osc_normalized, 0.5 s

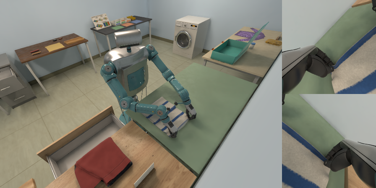R 672 -131 815, 1 0 -100, 100 -5 1, 1, tips 15 41 122, 19 58 124, 3 56 124. L 683 93 815, 1 0 -100, -100 4 -1, 0, tips 14 -41 122, 21 -54 125, 4 -51 123. Base. Camera 963 -637 1745, -58 47 -67, 68 73 -7

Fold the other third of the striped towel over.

[-0.068, 0.006, 0.104, -0.003, 0.004, 0.015, 1.00, 0.000, 0.000, 0.000, 0.000, 0.000, 0.000, 0.000, 0.000, 0.000, -0.075, 0.002, 0.095, 0.006, 0.016, 0.011, 1.00, 0.000, 0.000, 0.000, 0.000, 0.000, 0.000, 0.000, 0.000, 0.000, 0.000, 0.000, 0.000]
